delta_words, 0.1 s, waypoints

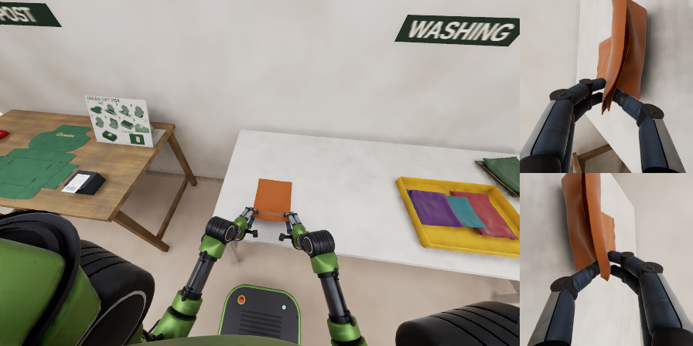R 122 742 327, -26 46 85, 6 -87 49, 1, tips 0 -8 145, 12 9 146, -12 10 146. L -26 742 347, 48 46 75, -7 87 -49, 1, tips 0 9 144, 12 -9 146, -12 -9 145. Base. Head 8 52. Camera 861, 0 79 62, 100 0 0

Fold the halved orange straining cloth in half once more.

R right 3 up 14 away 21 tipaway 3 close 1t500504498i500497499m500497499 L right 4 up 13 away 21 tipaway 2 close 1t500497499i500503499m500501500 B500500500 E502500
